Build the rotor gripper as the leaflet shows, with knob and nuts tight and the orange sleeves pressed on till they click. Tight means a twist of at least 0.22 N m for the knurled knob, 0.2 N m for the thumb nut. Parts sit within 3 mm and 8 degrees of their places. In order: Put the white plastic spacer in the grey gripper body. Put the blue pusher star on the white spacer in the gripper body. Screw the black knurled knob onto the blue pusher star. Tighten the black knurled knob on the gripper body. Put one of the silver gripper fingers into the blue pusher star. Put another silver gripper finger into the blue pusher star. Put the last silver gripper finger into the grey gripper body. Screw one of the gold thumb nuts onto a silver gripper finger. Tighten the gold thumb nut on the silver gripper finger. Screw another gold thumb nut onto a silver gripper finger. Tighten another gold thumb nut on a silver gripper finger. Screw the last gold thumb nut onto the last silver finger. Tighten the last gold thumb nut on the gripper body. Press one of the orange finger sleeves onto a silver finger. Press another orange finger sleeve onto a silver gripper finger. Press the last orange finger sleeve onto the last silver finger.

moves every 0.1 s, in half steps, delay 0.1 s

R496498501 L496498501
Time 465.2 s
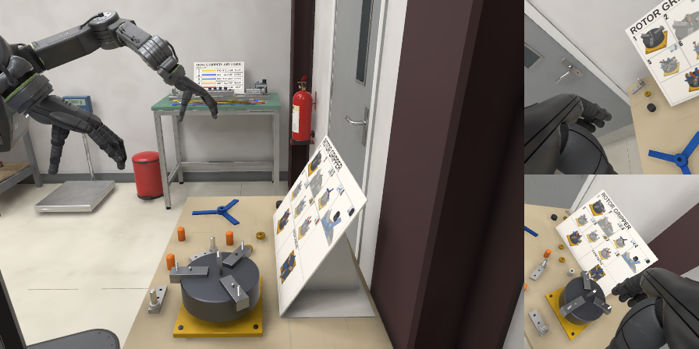C522 R428550385500600500594500535081t513490603i518589604m503590605r489590602l476588586e348540345 L453558503500600500406500465081t513510603i518411604m503410605r489410602l476412586e380499550

B501497496
B503488487
B506476475
L503500492 B509465463
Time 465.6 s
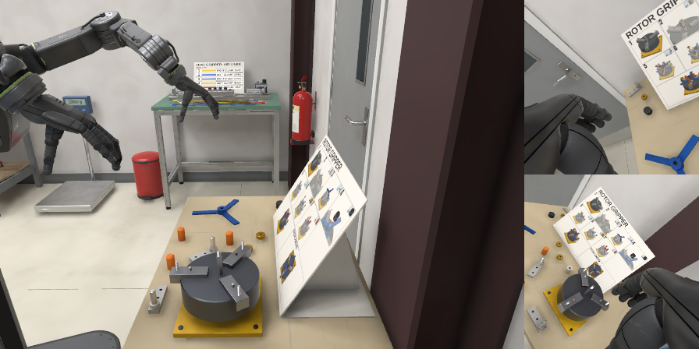C522 R427549381500600500595500533081t513490603i518589604m503590605r489590602l476588586e347540343 L455557498500600500405500467081t513510603i518411604m503410605r489410602l476412586e383499547

B511457454
R503504489 B512451447
B512448444
B512448444
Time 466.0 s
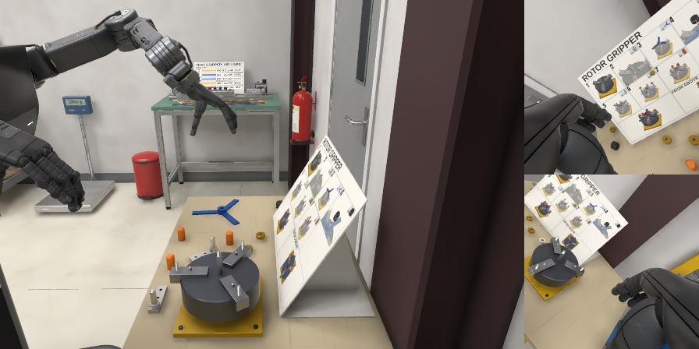C522 R426550347499600500598500518081t513490603i518589604m503590605r489590602l476588586e341540324 L471558459500600500402500482081t513510603i518411604m503410605r489410602l476412586e403499522

B512451448
B510457454
B508465462
B506476473
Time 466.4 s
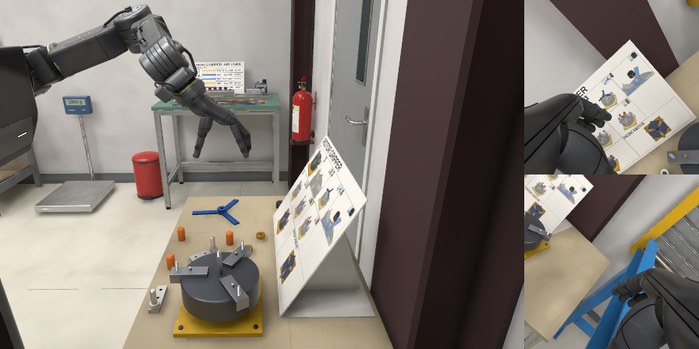C522 R418550313500600501600500503081t513490603i518589604m503590605r489590602l476588586e330540304 L479558417500600501400500497081t513510603i518411604m503410605r489410602l476412586e423499489

B504488487
hold
hold
hold
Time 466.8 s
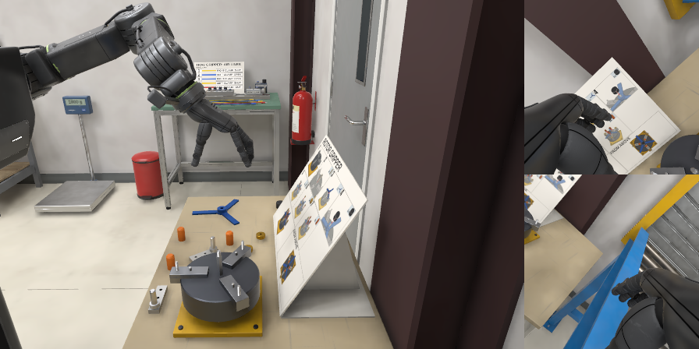C522 R415550307500600500600500500081t513490603i518589604m503590605r489590602l476588586e326540297 L480557408500600500400500500081t513510603i518411604m503410605r489410602l476412586e428499479

hold
hold
hold
hold
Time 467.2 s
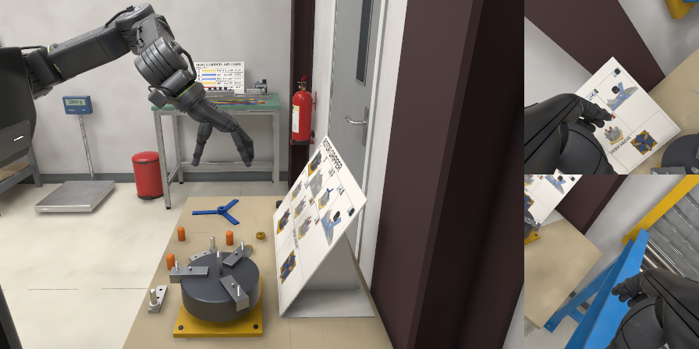C522 R415550306500600500600500500081t513490603i518589604m503590605r489590602l476588586e326540298 L480557408500600500400500500081t513510603i518411604m503410605r489410602l476412586e428499478

hold
hold
Lr500502500
Li501500500m501500500r500521501l501508504
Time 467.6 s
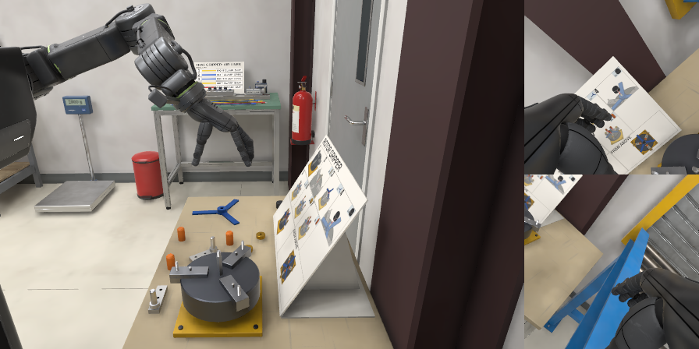C522 R415550307500600500600500500081t513490603i518589604m503590605r489590602l476588586e326540298 L480557409500600500400500500081t513510603i518411604m503410605r489410602l476412586e428499478

Li502500500r501546487l503534504
Lm502500500r502549465l506552486
Lr502531455l505542464
Ll503520464
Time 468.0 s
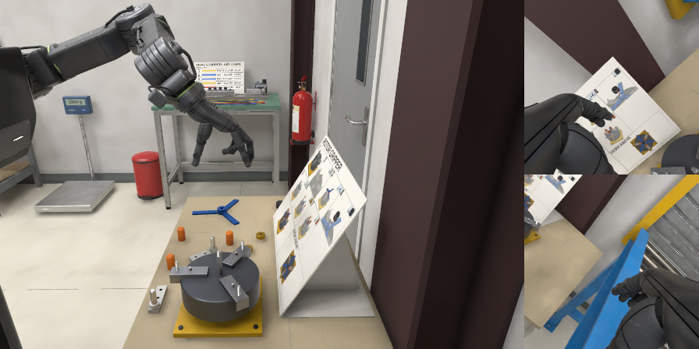C522 R415550306500600500600500500081t513490603i518589604m503590605r489590602l476588586e326540298 L480557408500600500400500500081t513510603i520411604m505410605r491462578l481459582e428499478

hold
Lr500500496
L499506504t500497501i500506501m500503500l500499496
L501528513500504500500t500491501i500512501m500509500
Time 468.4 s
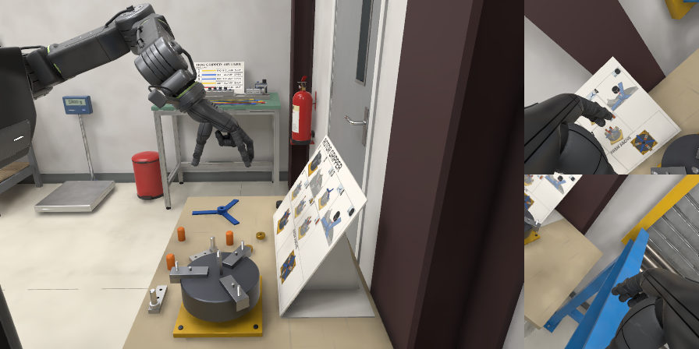C522 R415550307500600500600500500081t513490603i518589604m503590605r489590602l476588586e326540298 L480557408500600500400500500081t513511603i520411604m505410605r492466556l482468553e428499478

L504556524500508500500t500489501i500514501m500512500
L509584536500510500500t500488500i500511500m500512500
L510604543500512500500t500490500i500504500m500506500e512554527
L512612544500512500500t500495500i500503500m500505500e509554527
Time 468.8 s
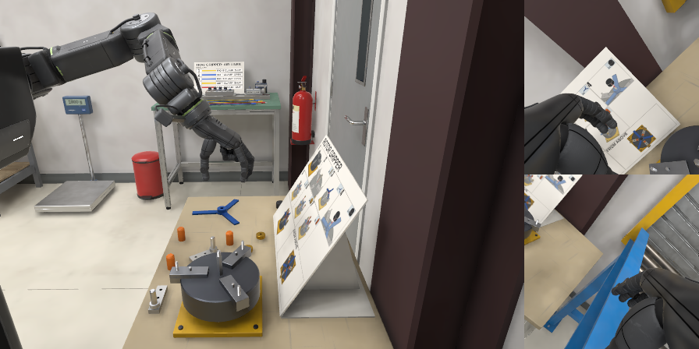C522 R415550307500600500600500500081t513490603i518589604m503590605r489590602l476588586e326540298 L481568412500600501400500505059t513497605i520427606m505424605r492466555l482467550e429504481

L510614545499514499500t500494500i500502500e508558528
L510614545499514499500t500485499i500508500m500508499r500500498l500500498e507564527
L510616545500514500500t500497500i500501500m500502500r500501500l501500500e505568523
L512616547500514500500t500504500i500498500r500500501e502568520
